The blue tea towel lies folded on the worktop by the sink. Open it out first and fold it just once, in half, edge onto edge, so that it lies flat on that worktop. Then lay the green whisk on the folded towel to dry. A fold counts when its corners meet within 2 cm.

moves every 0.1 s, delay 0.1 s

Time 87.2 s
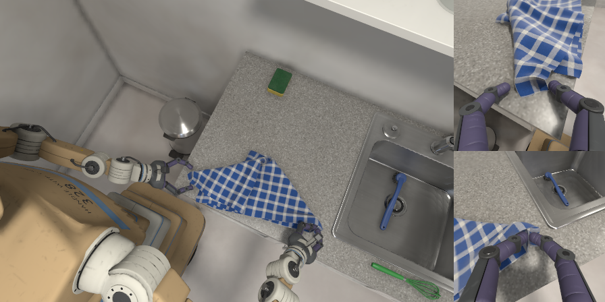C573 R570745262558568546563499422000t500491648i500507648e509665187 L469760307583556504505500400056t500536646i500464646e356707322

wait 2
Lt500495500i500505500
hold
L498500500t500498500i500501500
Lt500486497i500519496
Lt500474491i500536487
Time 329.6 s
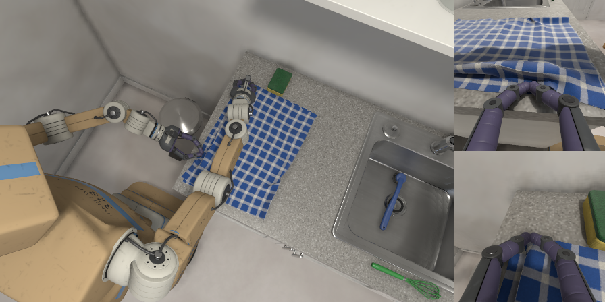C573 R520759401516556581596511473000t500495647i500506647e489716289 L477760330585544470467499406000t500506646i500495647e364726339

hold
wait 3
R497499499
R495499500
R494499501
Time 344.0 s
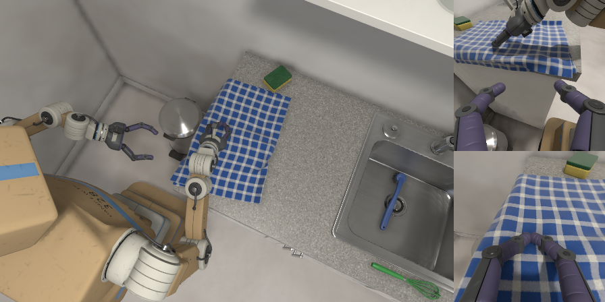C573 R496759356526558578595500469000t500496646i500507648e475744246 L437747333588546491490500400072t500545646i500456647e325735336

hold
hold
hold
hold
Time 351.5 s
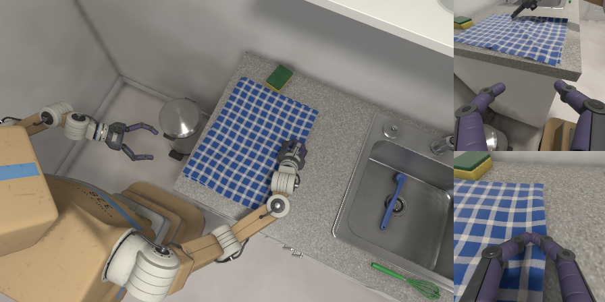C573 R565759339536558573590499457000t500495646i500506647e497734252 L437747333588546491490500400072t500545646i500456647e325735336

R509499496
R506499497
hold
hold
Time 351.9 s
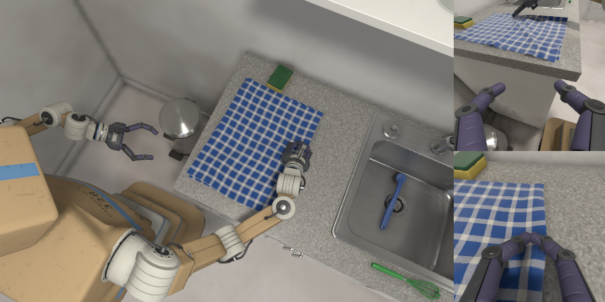C573 R569759337536558573590499457000t500495646i500506647e500733252 L437747333588546491490500400072t500545646i500456647e324735336

hold
L504499497500501501500t500499500i500502500
L509500494500503501500t500495500i500507500
L514500490501506502500i500505500
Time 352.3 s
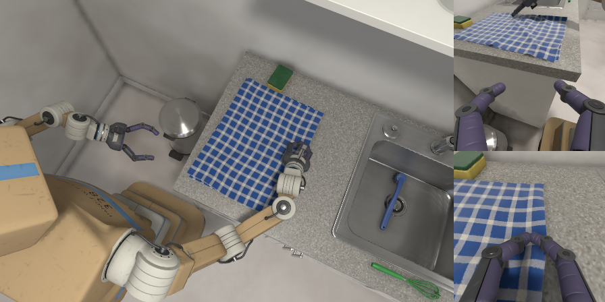C573 R569759337536558573590499456000t500495646i500506647e500733252 L439747332588547490489500401071t500545646i500457647e325735337

L516500488501508503500t500488500i500512500
L518501487501508503500t500488500i500512500
L519502487500508503500t500488500i500512500
L519502487501508503500t500487500i500512500
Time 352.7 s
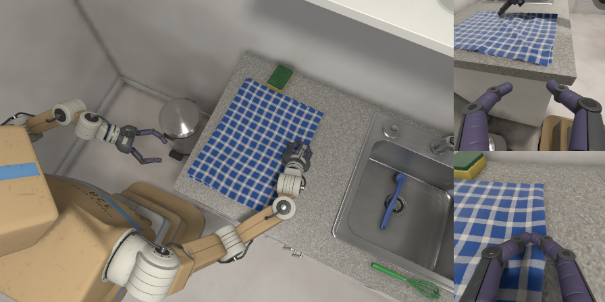C573 R569759337536558573590499456000t500495646i500506647e500733252 L446748327585550482479500402046t500532646i500469647e335733340

L519503487501509503500t500494500i500505500
L519504487501509503500t500494500i500505500
L519504487500508503500t500494500i500505500
L519504487500505502500i500505500
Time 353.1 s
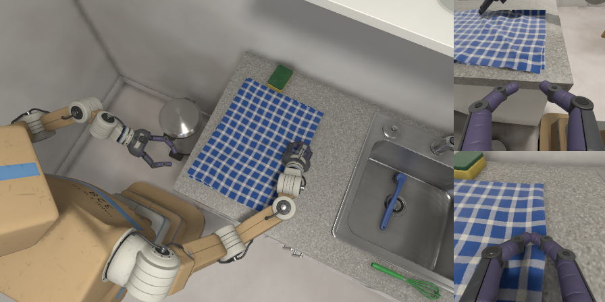C573 R569759337536558573590499456000t500495646i500506647e500733252 L455751322579554472467500406028t500522646i500477647e346730342

L519504487t500494500i500506500
L519505486t500494500i500506500
L518506486t500494500i500506500
L515509488t500494500i500506500
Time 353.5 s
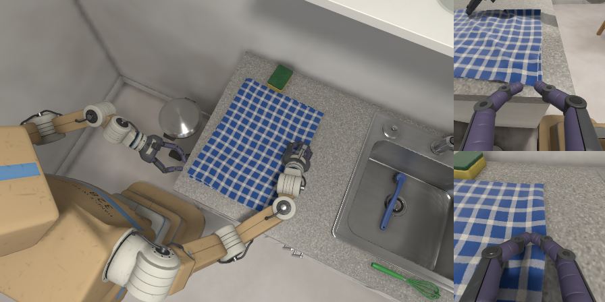C573 R569759337536558573590499456000t500495646i500506647e500733252 L464754316578555469464499407011t500513646i500485647e357729339

L511510492t500494500i500506500
L506511495t500494500i500506500
L503510497t500495500i500506500
L500507499i500506500
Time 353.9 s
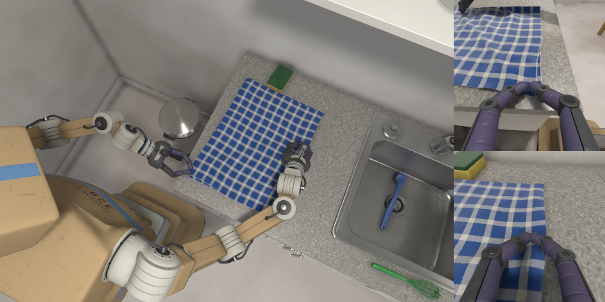C573 R569759337536558573590499456000t500495646i500506647e500733252 L468759313578555470464499407000t500506647i500491647e359730336

Lt500495498i500506497
Lt500494497i500510496
Lt500488495i500515493
Lt500489495i500515493
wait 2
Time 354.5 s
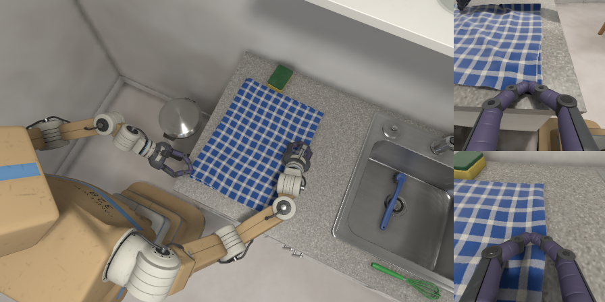C573 R569759337536558573590499456000t500495646i500506647e500733252 L468759313578555470464499407000t500505646i500493647e359731335

Lt500493497i500512495
hold
hold
Lt500494497i500511495
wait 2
Lt500493496i500512494
hold
Lt500491496i500514494
Li500514493
Lt500491496
hold
L498500500
hold
L499501499t500490495
hold
L498500497
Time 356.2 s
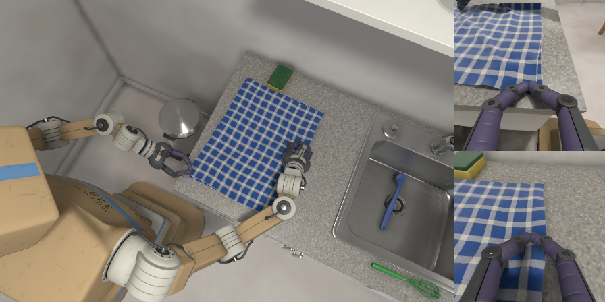C573 R569759337536558573590499456000t500495646i500506647e500733252 L468760314578555470464499407000t500505646i500493647e359731335

L498500496
L498500495
L498500495t500490496
L499500496
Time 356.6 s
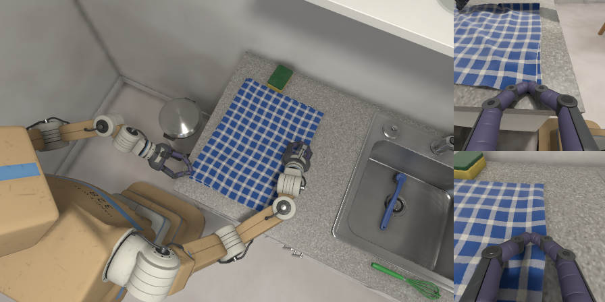C573 R569759337536558573590499456000t500495646i500506647e500733252 L468760312578555470464499407000t500504646i500493647e359731335

L501500496
L502500496
L502500497
L502499497
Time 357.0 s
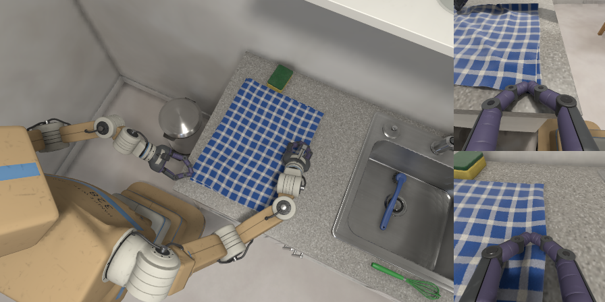C573 R569759337536558573590499456000t500495646i500506647e500733252 L468760311578555470464499407000t500504646i500493647e359732334

L502500497
hold
L499499499
hold
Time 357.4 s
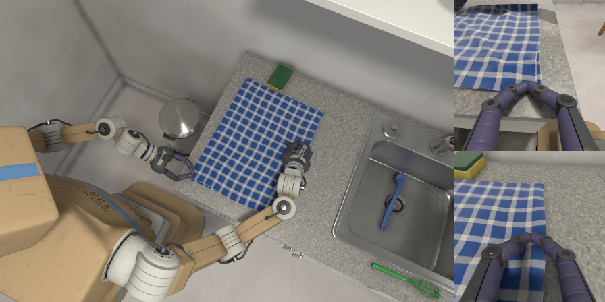C573 R569759337536558573590499456000t500495646i500506647e500733252 L469760310578555470464499407000t500504646i500493647e360731333

hold
L498490500
L496481501500499500500
L487474508500496499500t500497497i500508496
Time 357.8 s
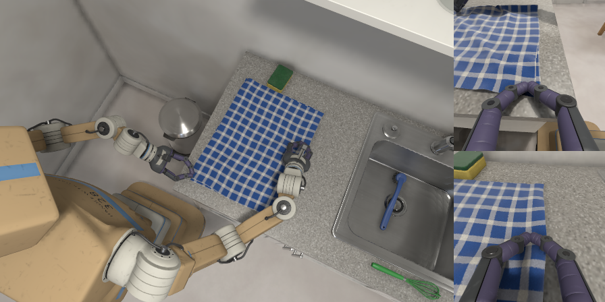C573 R569759337536558573590499456000t500495646i500506647e500733252 L469758310578555470464499407000t500504646i500493647e361731334

L475474516500494498500t500502499i500503498
L466474524500492498500t500518500i500486500
L462475529499492498500t500509500i500495500
L461475529499490497500t500515500i500485500
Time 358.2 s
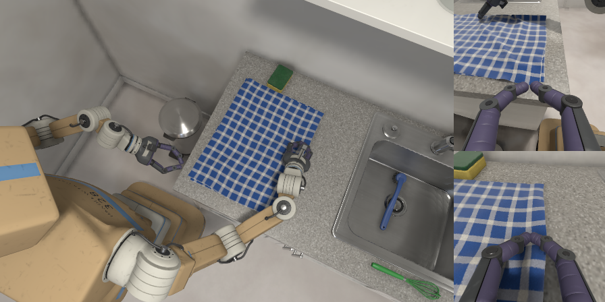C573 R569759337536558573590499457000t500495646i500506647e500733252 L459748318582553478473500404009t500514646i500488646e354732337

L463475526499488496500t500504500i500494500
L466476525500487496500t500514500i500484500
L467477526500488496500t500505500i500494500
L472482522499490497500t500515500i500485500
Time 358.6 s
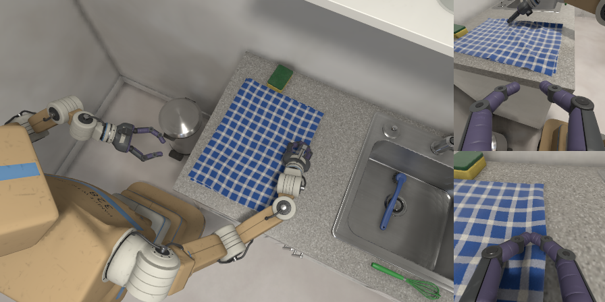C573 R569759337536558573590499457000t500495646i500506647e500733252 L445738330587549492490501401033t500526646i500476647e340732341

L480487515499492497500t500522500i500477500
L489492508t500526500i500473500
Li500481500
hold
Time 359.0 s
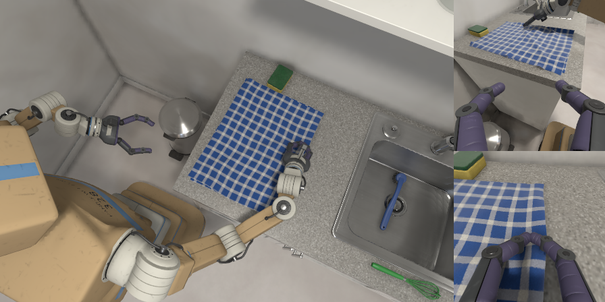C573 R569759337536558573590499456000t500495646i500506647e500733252 L438733335589546499499500400082t500550646i500452647e331731343

hold
R499489499
R499478500
R497468504501502500500t500505497i500490495
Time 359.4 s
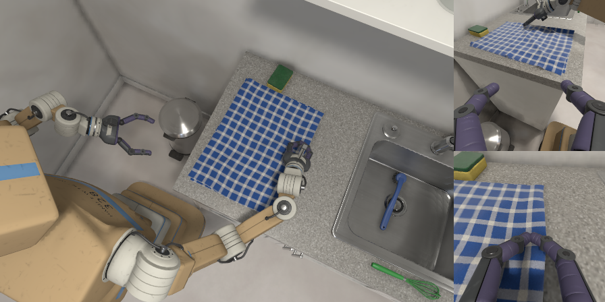C573 R569757337536558573590499456000t500495646i500506648e500733252 L438733336589546499499500400092t500555646i500447647e331731343

R493465511502502500500t500500498i500497497 L498498499
R487466522502503499500t500484500i500514499
R483469531502503499500t500495500i500504500
R479472539502503499500t500486500i500514500
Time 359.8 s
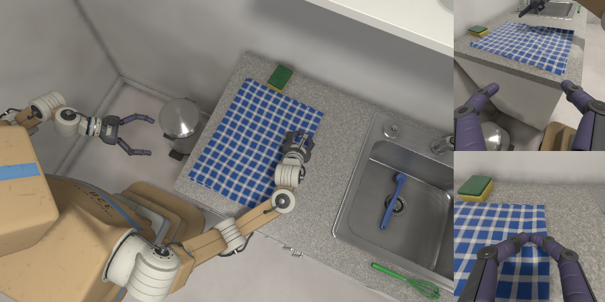C573 R565744344539556573588500453007t500487646i500511646e500731257 L438733335589546499499500400092t500555646i500446647e331731343

R478475540502503499500t500495500i500505500
R478476538502502499500t500484500i500516500
R477476535502502499500t500496500i500505500
R477478534502501498500t500487500i500515500
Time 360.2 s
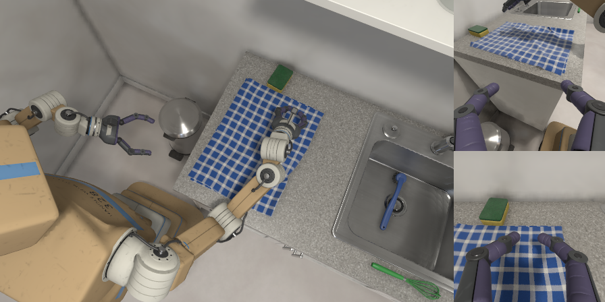C573 R557734360542554573587500450032t500475646i500523647e497729267 L438733336589546499499500400092t500555646i500446647e331731343

R476479535502500498500t500496500i500505500
R476481535503500499500t500485500i500516500e502487518
R476482534503500499500t500496500i500504500
R479487528t500486500i500514500
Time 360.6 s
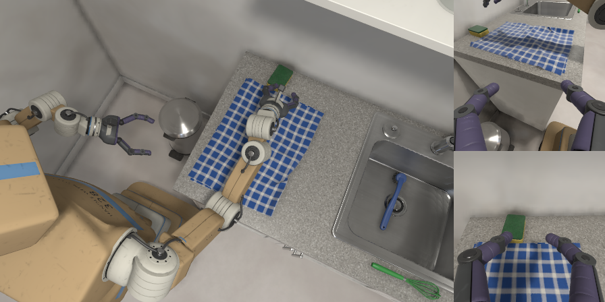C573 R547726377543551575586501450057t500463646i500536647e497723276 L438733336589546499499500400092t500555646i500446647e331731343

R484490521501500499500t500479500i500521500
R491494511501500499500
Ri500513499
hold
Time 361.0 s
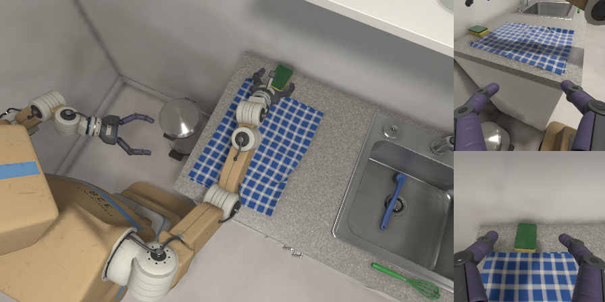C573 R542724383544550575586500450094t500444647i500554647e496721280 L438733336589546499499500400092t500555646i500446647e331731343

hold
hold
R499499499
R498504499e493506504 L499503499e500503501
R498512499e484516509 L499511499e500510502
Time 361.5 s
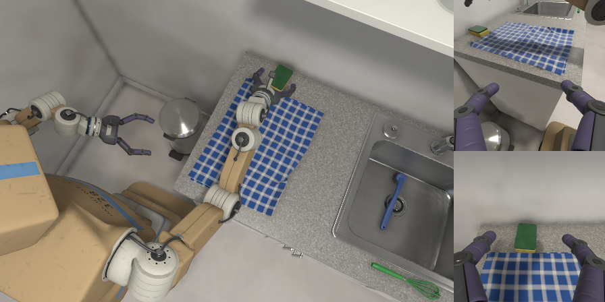C573 R543724383544550575586500450099t500442646i500557647e496721280 L438733336589546499499500400092t500555646i500446647e331731343

R498520499e480524511 L499520500e499518502
R499525500e481526511 L499525500e498523500
R499527499e482526510 L499527499e497525498
R499524499e486523509 L499524498e499523499
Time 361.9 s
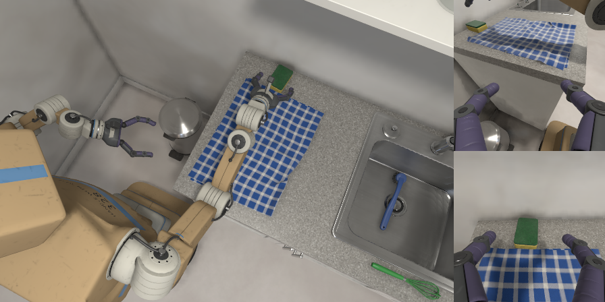C573 R542732383543550575587500450099t500442646i500557647e489730283 L438741336589546499499500400092t500555646i500446647e330738343

R499521499e488521508 L500522499e500522501
R499519499e489520509 L500520499e501520503
R499518499e488519510 L499518499e502519505
R499511499e489515511 L499511499e504514510
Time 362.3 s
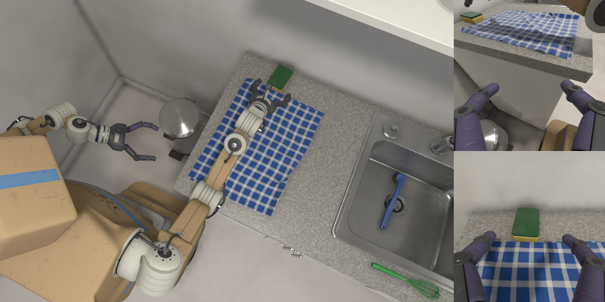C573 R542743383543550575587500450099t500442646i500557647e482742287 L438752336589546499499500400092t500555646i500446647e330750343

hold
Re496499505
hold
hold
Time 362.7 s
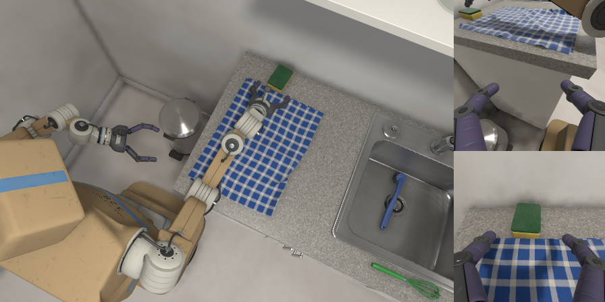C573 R542745383543549575587500450099t500442646i500557647e480744289 L438754336589546499499500400092t500555646i500446647e331751345

hold
R502501505
R504502511500501500500t500501500i500499500
R507504517500502500500
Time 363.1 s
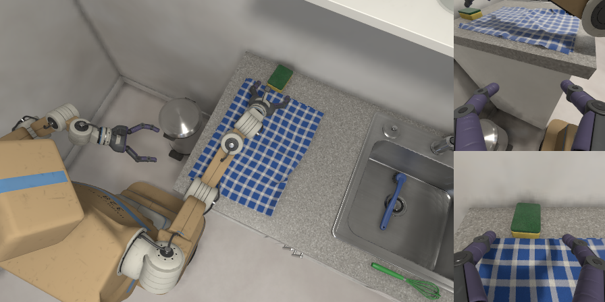C573 R543746384544550575587500450099t500442646i500557647e479743290 L438754336589546499499500400092t500555646i500446647e331751345

R508506521500503499500t500502500i500498501
R508509519501503499500t500501500i500499500
R507512516501502499500t500500499i500499500
R506516513t500503500i500494500
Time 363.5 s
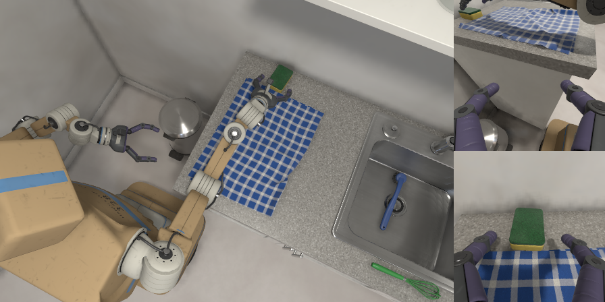C573 R546749392546549574585500447096t500443646i500556647e482737294 L438754336589546499499500400092t500555646i500446647e331751345

R505519511500501500500t500502500i500499500
R503517507t500503500i500495500
R501513503t500500499i500501500
R500506500t500499500
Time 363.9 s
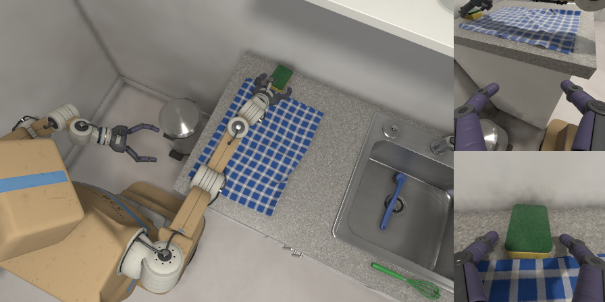C573 R549757398548549573584500446090t500446646i500552647e485731297 L438754336589546499499500400092t500555646i500446647e331751345

Rt500499500
hold
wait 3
R499499497
hold
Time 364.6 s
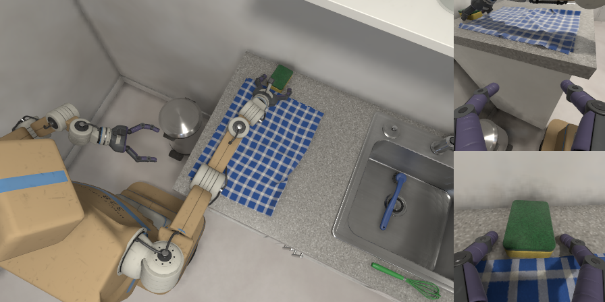C573 R549759398548549573584500446092t500445646i500554647e485731297 L438754336589546499499500400092t500555646i500446647e331751345

hold
hold
Rt500512500i500489500
Rt500505500i500496500
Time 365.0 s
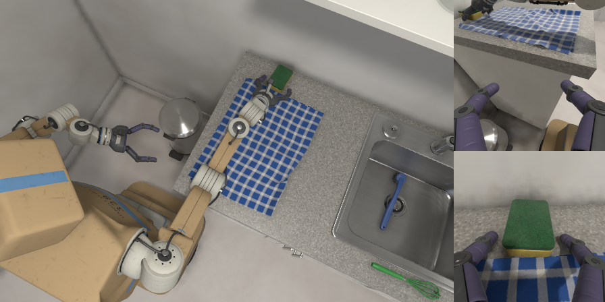C573 R549759397547549573584500446091t500446646i500553647e485731297 L438754336589546499499500400092t500555646i500446647e331751345

Rt500504500i500497500
Rt500505500i500496500
hold
Rt500501500
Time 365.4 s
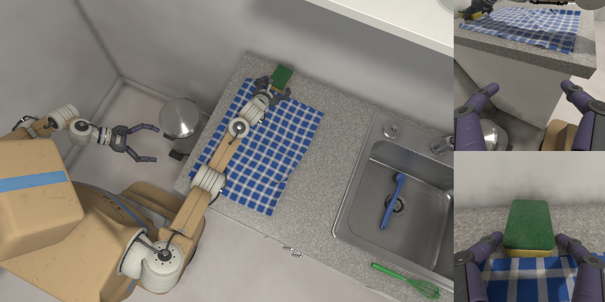C573 R549759397547549573584500446075t500455646i500546647e485731297 L438754336589546499499500400092t500555646i500446647e331751345

Rt500501500i500497500
Rt500502500i500494500
Rt500499500i500500499
Rt500504500i500494499
Rt500505500i500495500
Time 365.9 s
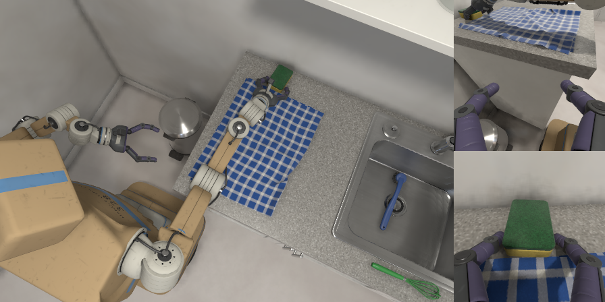C573 R549759397547549573584500446068t500457646i500541647e485731297 L438754336589546499499500400092t500555646i500446647e331751345

Rt500505500
Rt500505500i500496500
Rt500501500i500499500
Rt500505499i500493499
Rt500508499i500487498
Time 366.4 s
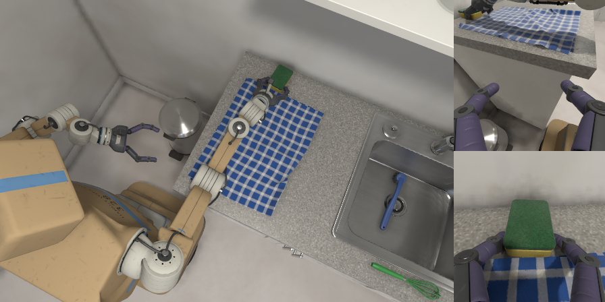C573 R549759397547549573584500446060t500461646i500538647e485731297 L438754336589546499499500400092t500555646i500446647e331751345

Rt500511498i500483497
Rt500511498i500484497
Rt500511498i500486497
Rt500510499i500487498
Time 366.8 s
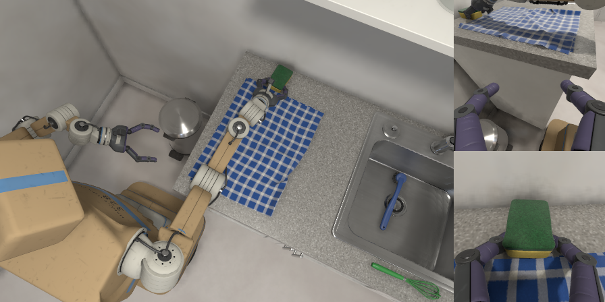C573 R549759397547549573584500446046t500467645i500529645e485731297 L438754336589546499499500400092t500555646i500446647e331751345

Rt500510499i500487498
Rt500509499
Rt500509498i500487497
Ri500488497
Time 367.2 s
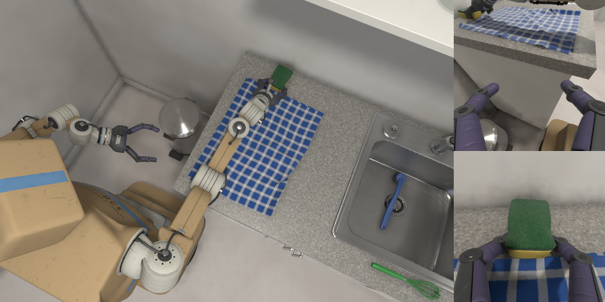C573 R549759397547549573584500446036t500472645i500525646e485731297 L438754336589546499499500400092t500555646i500446647e331751345

Rt500506499i500492498
Rt500504500i500495499
Rt500503500i500496500
R498496499t500502500i500497500 L499497499
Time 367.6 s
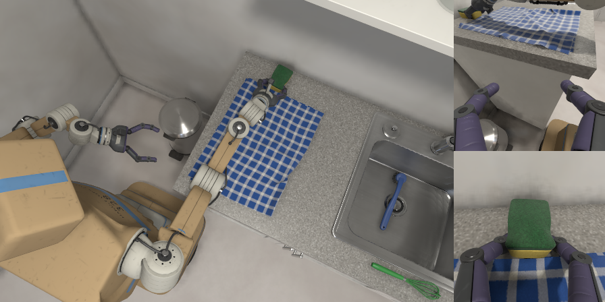C573 R549759397547549573584500446036t500473645i500525646e485731297 L438754336589546499499500400092t500555646i500446647e331751345

R498490499i500497500e498488503 L499492499e500492501
R499482499t500502500i500497499e496478504 L500484499e500483501
R499474498e496471505 L500476499e500476502
R499472497e497471504 L499472499e502473505
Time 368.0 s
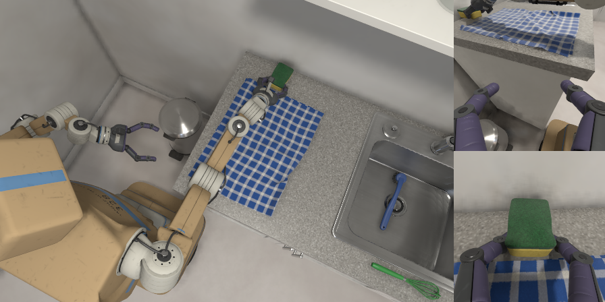C573 R549755398547549573584500446042t500470646i500529647e484728297 L438751336589546499499500400092t500555646i500446647e331748346

R499471498e498471504 L499471499e502473505
R499475498t500506498i500491498e499472503 L499475499e501476502
R499479498t500508498i500488497e500473503 L500479499e500479499
R499477499t500509498i500486497e500472503 L500478499e500478500
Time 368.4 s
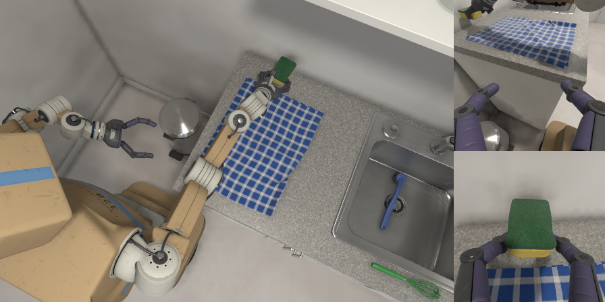C573 R549745397547549573584500446043t500470647i500530647e482717299 L438741336589546499499500400092t500555646i500446647e331737347

R499479499e501473502 L499479499e499479499
R499478498i500489498e501474502 L499479499e499479499
R499478497t500505499i500492498e500474502 L499479499e499479499
R499481498t500504499i500494499e500473502 L500481499e499480497
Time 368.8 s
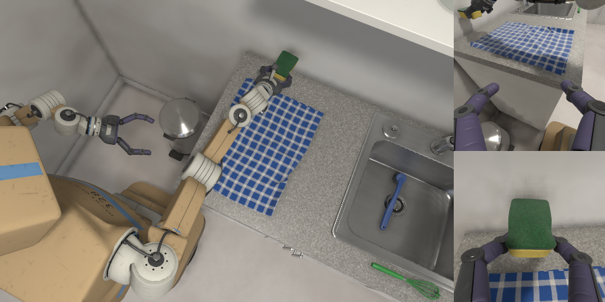C573 R549736398547549573584500446037t500473646i500526647e481707299 L438732336589546499499500400092t500555646i500446647e331728347

R499487498t500503499i500495499e502475502 L500487499e497485494
Rt500502499i500496499
Rt500502500i500496499 L499498499
Ri500496499 L499498499
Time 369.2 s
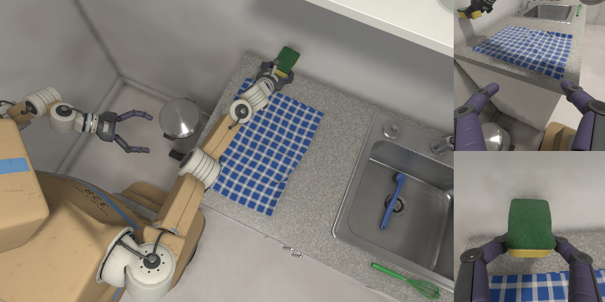C573 R548732398547549573584500446041t500471646i500528647e481699300 L438727336589546499499500400092t500555646i500446647e330723345

Ri500494499
Rt500507498i500492498
R500497496i500490498
R503498490
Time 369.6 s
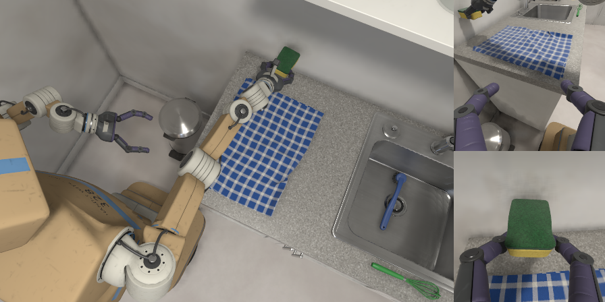C573 R549732398547549573584500446043t500470646i500529647e481699300 L438727336589546499499500400092t500555646i500446647e330723345

R507499482500499500500t500506499
R512499473500498500500i500492498
R515498467500498499500t500504500i500493499
R515499465500498500500i500494499
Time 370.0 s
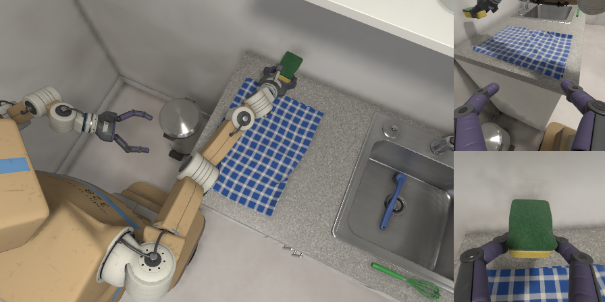C573 R552732391547549574585500447040t500472646i500528647e480705297 L438727336589546499499500400092t500555646i500446647e330723345

R515499464500497500500t500503499i500495499
R515499463i500495499
R514499463501498500500t500503499i500495499
R513500464501498500500
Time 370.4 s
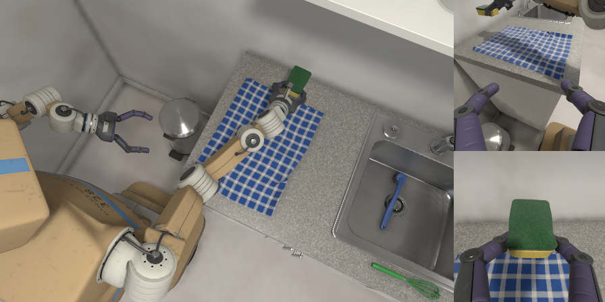C573 R559732375544549575586499450042t500470646i500529647e479714290 L438727336589546499499500400092t500555646i500446647e330723345

R513501464500497500500t500507499i500491498
R512501465500497500500t500509498i500487497
R511501465500497500500t500509498
R509501465t500506499i500490498
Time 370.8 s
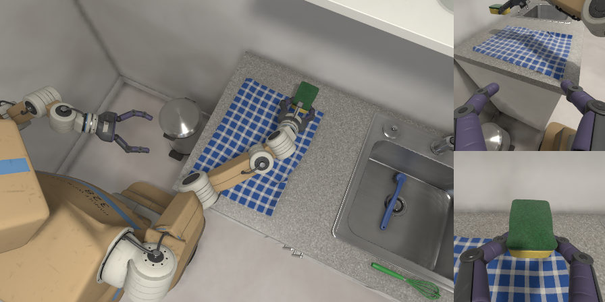C573 R564733360541549577588500453039t500472646i500527647e480717287 L438727336589546499499500400092t500555646i500446647e330723345

R508501464500498500500t500504499i500493498
R507501463500497500500t500503500i500495499
R507501464500497500500
R507501464500496500500t500503499i500496499
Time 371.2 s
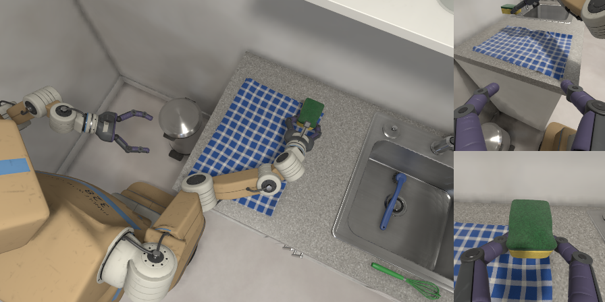C573 R567734347539549578589499455039t500472646i500527647e481717287 L438727336589546499499500400092t500555646i500446647e330723345

R507501463500496500500t500503499
R507501462500496500500
R505502462500496501500
R504502463500495501500t500508499i500489498
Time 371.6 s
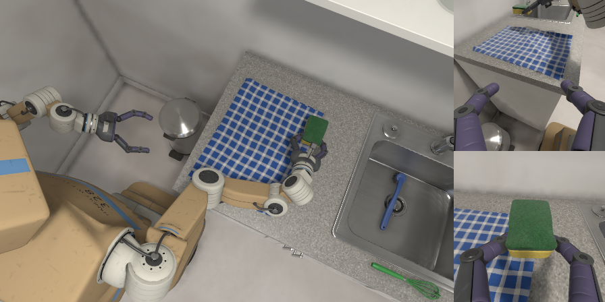C573 R570735332536549580591499460043t500470646i500529647e487711289 L438727336589546499499500400092t500555646i500446647e330723345

R504503463500495500500t500511497i500484496
R503503462500495500500
R502503461500496501500t500507498i500489497
R500503463499496501500t500504500i500493499
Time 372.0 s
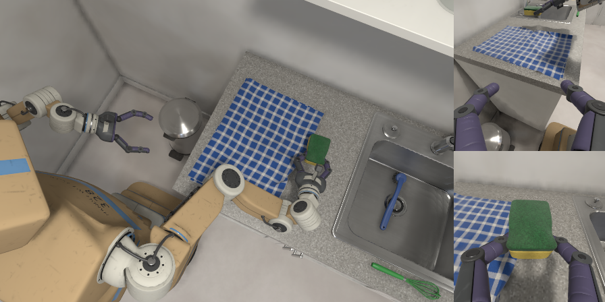C573 R572738317531548582594499465036t500474645i500525646e499701289 L438727336589546499499500400092t500555646i500446647e330723345

R499504464499495500500t500502500i500495499e520493487
R498506464500495500500i500496499
R496508465500496500500t500503499i500496499e511502486
R492510465i500496499
